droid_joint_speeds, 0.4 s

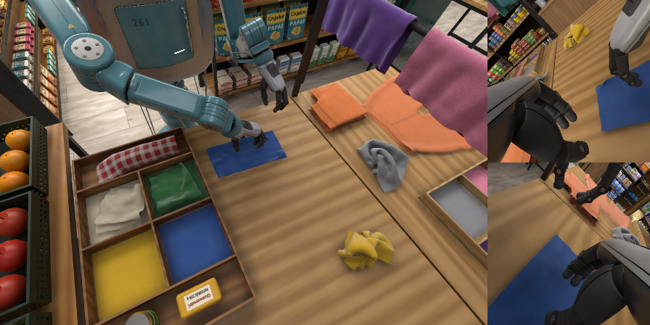R joints 80 -8 -98 48 104 -42 -42, 506 145 792, 0 0 -100, 6 100 0, 50, tips 15 14 125, 21 80 125, 4 79 125. L joints 5 13 -5 137 -7 -95 27, 421 274 853, 8 3 -100, -94 -34 -8, 30, tips 15 -24 124, 21 -70 125, 4 -69 125. Torso joints 275. Base. Camera 888 -68 1379, -47 25 -85, 42 91 4

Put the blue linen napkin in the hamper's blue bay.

[-0.04, -0.03, 0.01, -0.07, 0.00, 0.01, -0.03, 0.48, 0.000, 0.000, 0.000, 0.000, 0.000, 0.000, 0.000, 0.000, 0.000, 0.00, 0.00, 0.00, 0.00, 0.00, 0.00, 0.00, 0.68, 0.000, 0.000, 0.000, 0.000, 0.000, 0.000, 0.000, 0.000, 0.000, 0.000, 0.000, 0.000, 0.000]
